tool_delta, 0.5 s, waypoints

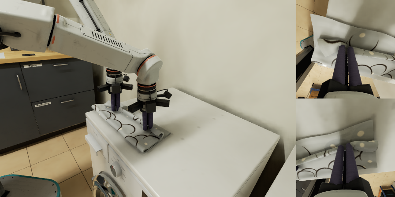R 20 377 521, 7 100 5, 97 -6 -25, 9. L -124 376 647, 1 100 0, 97 -1 -25, 9. Camera 406, 3 44 90, 100 -6 0

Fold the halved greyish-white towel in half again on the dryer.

R475499502503497503498 L482501504501500504497
